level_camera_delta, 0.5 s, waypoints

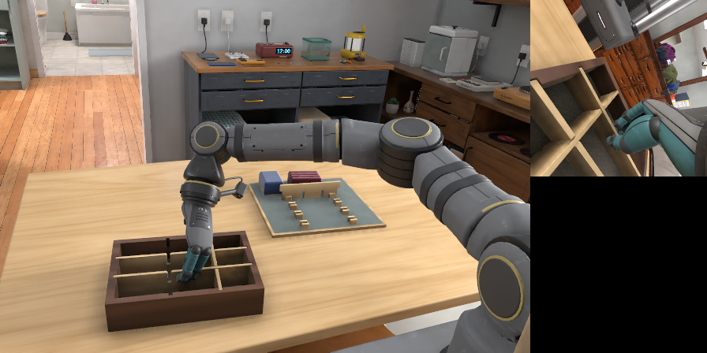R -100 457 573, -33 94 -6, 22 2 -98, 2, tips 13 32 105, 18 46 105, 4 46 105. Base. Camera 503, 3 43 90, 100 -6 0

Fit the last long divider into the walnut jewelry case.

R500499500500500500514t500492500i500508500m500508500
